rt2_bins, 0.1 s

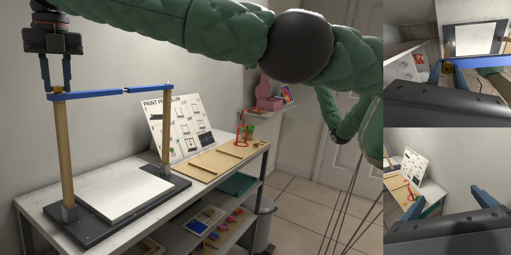R 573 -515 408, 84 43 -34, 54 -76 36, 110. L 903 740 378, 0 0 -100, -49 -87 0, 29. Base. Camera 379 1115 465, 41 -87 -28, -90 -44 6

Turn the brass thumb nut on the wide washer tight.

0 128 128 128 128 128 128 0 128 128 128 128 128 87 218 128 128 128
